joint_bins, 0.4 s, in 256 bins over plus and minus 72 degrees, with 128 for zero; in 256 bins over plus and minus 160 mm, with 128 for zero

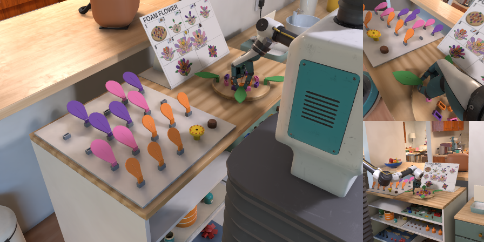R joints 16 48 79 80 -79 -30, 440 -437 62, -20 26 -95, 88 47 -6, 5, tips 15 32 124, 16 59 126, 7 45 62, -10 43 56, -22 41 51. Torso joints 397. Base. Camera -156 610 774, 52 -61 -59, -77 -64 -2

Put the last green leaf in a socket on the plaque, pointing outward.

136 126 111 138 122 118 0 128 128 128 128 128 128 128 128 128 128 128 128 128 128 128 128 128 128 128
